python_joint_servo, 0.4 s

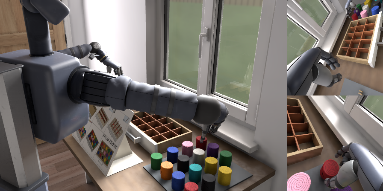R joints 66 67 -91 76 116 -31 -19, 569 -409 81, -6 26 -96, 97 23 0, 44, tips 15 6 124, 15 86 125, 6 43 74, -10 40 66, -21 39 60. L joints 77 35 -70 64 106 -67 -50, 654 158 243, 3 -9 -100, -31 95 -9, 16, tips 15 -31 125, 24 -62 125, 7 -63 125, -10 -40 66, -21 -39 60. Torso joints 718. Camera -529 -745 753, 79 48 -38, 51 -86 -2
right.servo_j([1.150, 1.177, -1.594, 1.324, 2.019, -0.538, -0.338])
right.gripper.move(0.044)
right.move_thumb(0.015, 0.006, 0.124)
right.move_index(0.015, 0.086, 0.125)
right.move_middle(0.006, 0.043, 0.074)
right.move_ring(-0.010, 0.040, 0.066)
right.move_little(-0.021, 0.039, 0.060)
left.servo_j([1.341, 0.611, -1.223, 1.119, 1.855, -1.173, -0.877])
left.gripper.move(0.016)
left.move_thumb(0.015, -0.031, 0.125)
left.move_index(0.024, -0.062, 0.125)
left.move_middle(0.007, -0.063, 0.125)
left.move_ring(-0.010, -0.040, 0.066)
left.move_little(-0.021, -0.039, 0.060)
torso.move(0.718)

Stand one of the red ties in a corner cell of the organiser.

right.servo_j([1.119, 1.158, -1.581, 1.294, 2.040, -0.525, -0.372])
right.gripper.move(0.041)
right.move_thumb(0.015, 0.008, 0.125)
right.move_middle(0.006, 0.044, 0.074)
right.move_ring(-0.011, 0.040, 0.066)
right.move_little(-0.021, 0.039, 0.059)
left.servo_j([1.341, 0.610, -1.223, 1.118, 1.855, -1.173, -0.878])
left.move_thumb(0.015, -0.032, 0.125)
left.move_middle(0.007, -0.064, 0.125)
